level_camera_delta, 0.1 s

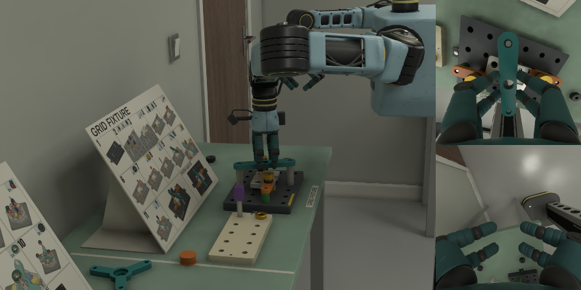R 240 446 1933, 0 100 0, 87 0 -49, 30, tips 19 -23 109, 19 23 109, -19 23 109, -19 -22 109. L 94 510 1465, -1 100 -1, -5 1 100, 22, tips 19 19 130, 19 -19 130, -19 -19 130, -19 20 130. Base. Camera 596, -1 30 95, 100 5 0

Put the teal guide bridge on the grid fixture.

R500500500t500500500i500500500m500499499r500500500 L500499500500500500503t500502500i500498500m500498500r500502500 B500500500
